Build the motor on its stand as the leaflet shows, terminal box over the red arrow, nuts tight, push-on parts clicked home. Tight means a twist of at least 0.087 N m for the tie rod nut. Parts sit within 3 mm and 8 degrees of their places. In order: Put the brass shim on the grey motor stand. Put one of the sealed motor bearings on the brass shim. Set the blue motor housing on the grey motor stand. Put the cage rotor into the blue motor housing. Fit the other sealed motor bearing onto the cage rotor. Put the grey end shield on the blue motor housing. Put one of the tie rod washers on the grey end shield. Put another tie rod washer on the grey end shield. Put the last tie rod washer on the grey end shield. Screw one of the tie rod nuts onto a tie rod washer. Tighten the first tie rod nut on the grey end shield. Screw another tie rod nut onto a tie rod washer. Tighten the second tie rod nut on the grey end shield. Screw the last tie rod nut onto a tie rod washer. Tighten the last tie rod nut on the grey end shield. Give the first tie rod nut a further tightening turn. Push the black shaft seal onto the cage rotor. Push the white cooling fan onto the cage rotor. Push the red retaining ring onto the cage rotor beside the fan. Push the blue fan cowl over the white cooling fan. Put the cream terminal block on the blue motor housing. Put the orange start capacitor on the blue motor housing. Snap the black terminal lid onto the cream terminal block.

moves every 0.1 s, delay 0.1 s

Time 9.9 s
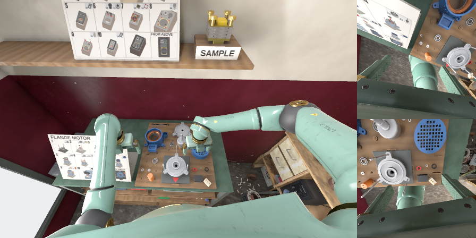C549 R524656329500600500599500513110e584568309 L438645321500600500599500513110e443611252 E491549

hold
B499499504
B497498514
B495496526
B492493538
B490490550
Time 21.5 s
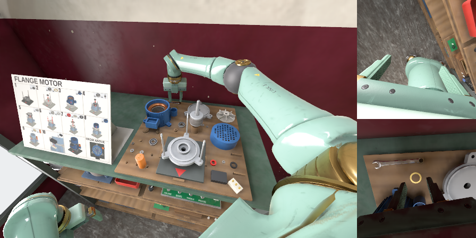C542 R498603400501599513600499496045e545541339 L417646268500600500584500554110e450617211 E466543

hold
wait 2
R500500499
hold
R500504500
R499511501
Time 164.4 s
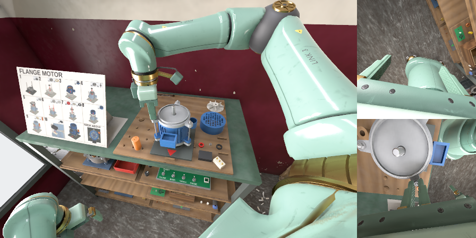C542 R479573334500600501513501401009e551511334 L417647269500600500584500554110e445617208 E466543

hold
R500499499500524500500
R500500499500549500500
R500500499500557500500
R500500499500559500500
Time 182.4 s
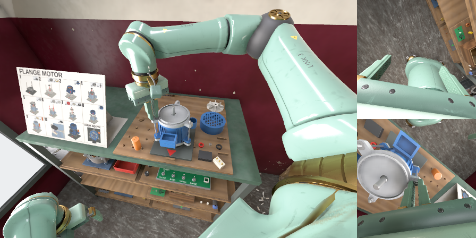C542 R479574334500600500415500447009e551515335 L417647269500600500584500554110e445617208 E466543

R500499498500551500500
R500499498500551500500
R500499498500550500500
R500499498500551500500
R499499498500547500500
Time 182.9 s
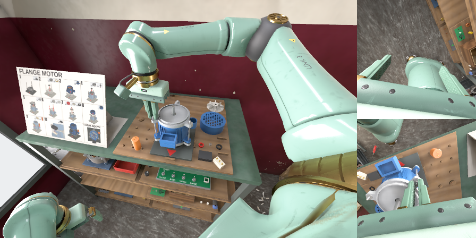C542 R479573334500600501409500541009e551517335 L416647268500600499584500554110e445617208 E466543

R499499498500529500500
R499499498499510501514
R499499498499501501503
R500499499500496500500
R500498500500478500500
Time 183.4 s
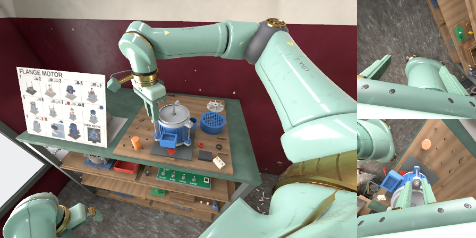C542 R479573334500600500436500577023e551518336 L417647269500600500584500554110e445617208 E466543

R500497500500459500500
R500498500500450500500
R500499500500449500500
R501499499500449500500
R501499499500449500503
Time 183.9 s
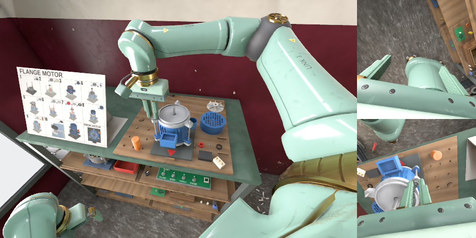C542 R479573334500600500401500516012e551516335 L417647269500600500584500554110e445617208 E466543

R500499500500450500500
R500499500499449500500
R500500500500449500500
R500500500500450500500
R501499499500449500500
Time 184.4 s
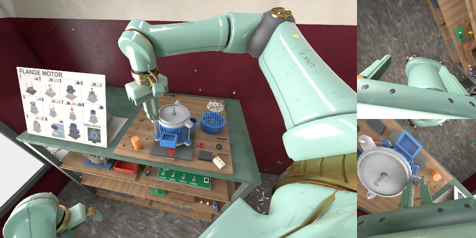C542 R479573334500600500432500426015e551514334 L417647269500600500584500554110e445617208 E466543

R501499499500449500500
R500499499500449500500
R500500500500449500500
R500502500499450500500
R500503499499453500500
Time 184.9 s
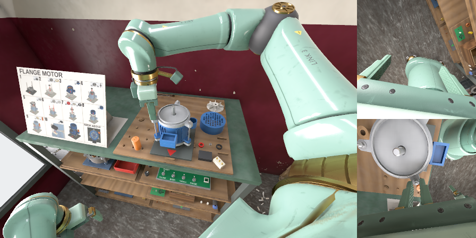C542 R479573334500600501524501403015e551512334 L417647269500600500584500554110e445617208 E466543

R500501499500471500500
R500500500500490500485
hold
R501500500500501500500
hold
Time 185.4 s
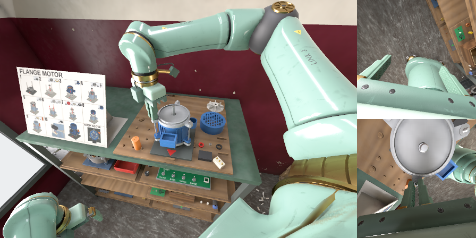C542 R479573334500600500565500424009e550512334 L417647269500600500584500554110e445617208 E466543

hold
hold
R501500500500522500500e498498499
R501500500500544500500
R501500500501550500500
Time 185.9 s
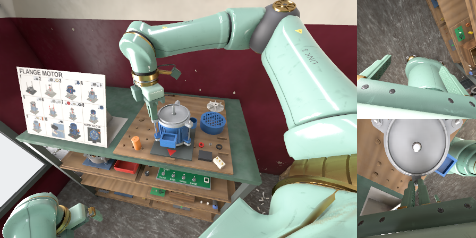C542 R479573334500600500545500411009e551511334 L417647269501600500584500554110e445617208 E466543

R501500499500551499500
R501500499500551499500
R501500499500551500500
R501500499500550500500
R501500499500550500500
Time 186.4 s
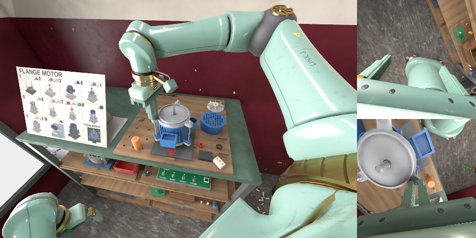C542 R479573334500600500450500413009e551513334 L417647268501600500584500554110e445617208 E466543

R501500498500550500500
R501500498500551500500
R500500498500551500500
R500500498500551500500
R500500498500551500500e498503501
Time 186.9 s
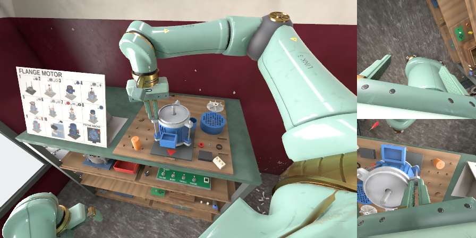C542 R479573334500600501400500493009e551516335 L417647268500600499584500554110e445617208 E466543

R500500498499550500500
R500500498499550500500
R499500498500547500500
R499500498500529500500
R499500498500509500515
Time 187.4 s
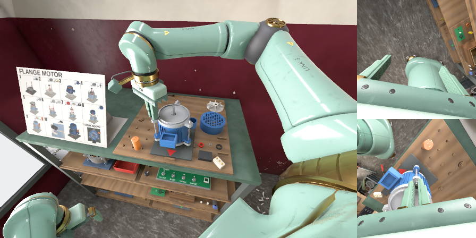C542 R479573335500600501433500575009e551518336 L416647268500600499584500554110e445617208 E466543

R499500498500501501503
R499499499499496501500
R500497500499478500500
R500496500500459500500
R500497499500451500500
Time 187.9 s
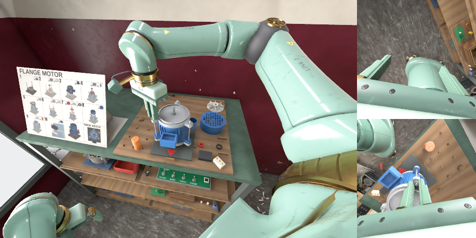C542 R479573334500600500420500560012e551518336 L417647269500600500584500554110e445617208 E466543

R500499499500449500500
R500500500500449500500
R501500500500449500503
R500499499500450500500
R500499499500449500500
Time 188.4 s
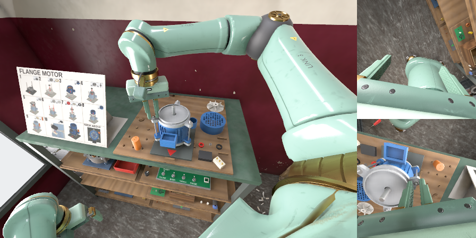C542 R479573334500600500406500467015e551515335 L417647269500600500584500554110e445617208 E466543

R500499500500449500500
R501499500500450500500e499492497
R501500500499449500500
R500499499499449500500
R500500499500449500500
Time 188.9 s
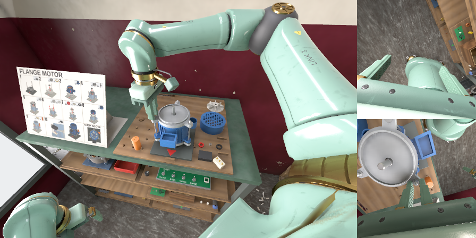C542 R479573334500600500475500403015e551512334 L417647269500600500584500554110e445617208 E466543

R500500500500449500500
R500501500500450500500
R500502500500453500500
R501502499500471500500
R501500499500490500485
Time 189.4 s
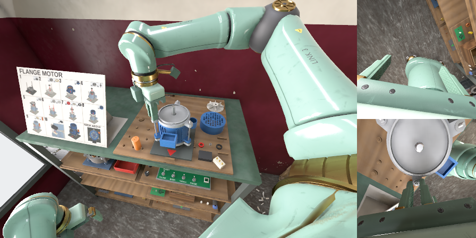C542 R479573334500600501562500421015e550511333 L417647269500600500584500554110e445617208 E466543

hold
hold
hold
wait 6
R501499500500522500500
R501499500500544500500
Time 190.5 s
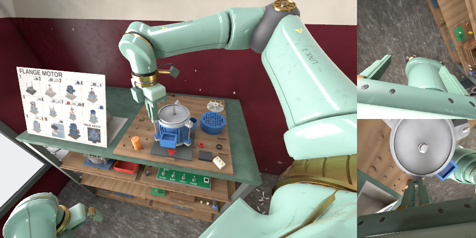C542 R479574334500600501564500424009e550511333 L417647269501600500584500554110e445617208 E466543

R501499500500550500500
R501499499500550500500
R501499499500551500500
R501499499500551500500
R501499499501550500500e500500500
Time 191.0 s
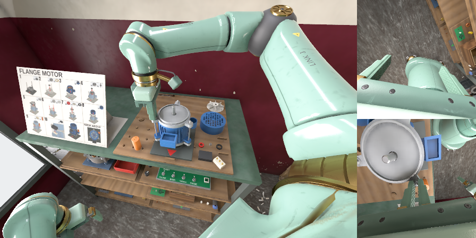C542 R479574334500600500478500403009e551513334 L417647268501600500584500554110e445617208 E466543

R501499499501550500500
R501499499500551500500
R501499499500551500500
R501499499500551500500
R500499499500551500500
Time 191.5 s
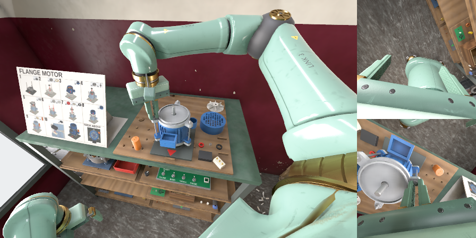C542 R479574334500600501407500464009e551515335 L417647269500600499584500554110e445617208 E466543

R500499498500550500500
R500499498500551500500
R500499498499550500500
R500499499500547500500
R500499499500529500500
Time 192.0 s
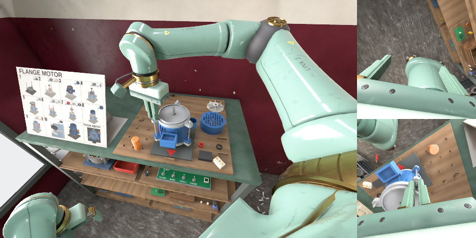C542 R479574334500600501418500558009e551518336 L417647268500600499584500554110e445617208 E466543

R500499499500510500515
R500499499500501500503
R500498499500496500500
R500497499499478500500
R500497499499459500500
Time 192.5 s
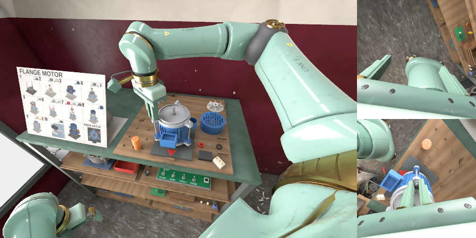C542 R479573334500600501434500575012e551519336 L417647269500600500584500554110e445617208 E466543

R500497500500450500500
R500499500500449500500e500491497
R500500499500449500500
R501499499500450500503
R501499500500449500500
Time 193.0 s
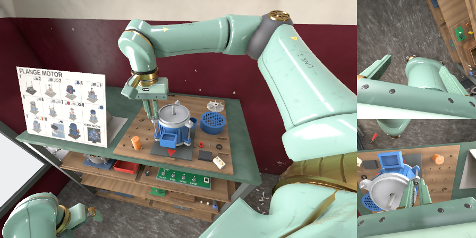C542 R479573334500600500400500496012e551515335 L417647268500600500584500554110e445617208 E466543

R500499500500449500500
R500500500500449500500
R500500499499449500500
R500499499499450500500
R500499500500450500500
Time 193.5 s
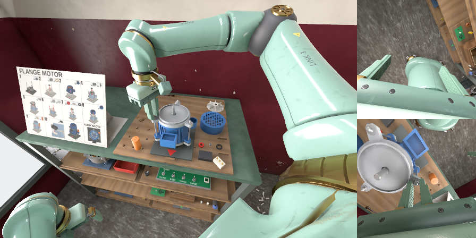C542 R479573334500600500449500414015e551513334 L417647269500600500584500554110e445617208 E466543

R500499500500449500500
R501500499500449500500
R501502499499450500500
R500502500499453500500
R500501500500471500500
